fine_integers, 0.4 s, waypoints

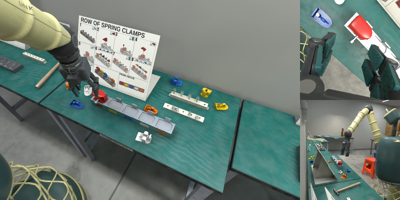R 551 -96 160, 12 12 -99, 70 -72 0, 60. Base. Camera 377 -571 637, 48 42 -77, 67 -74 1
55128,-9562,15955,-28431,-11588,-2467,5989,0,0,0

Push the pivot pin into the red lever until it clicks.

57320,-8261,16955,-23725,-19912,-891,8659,-3,0,4
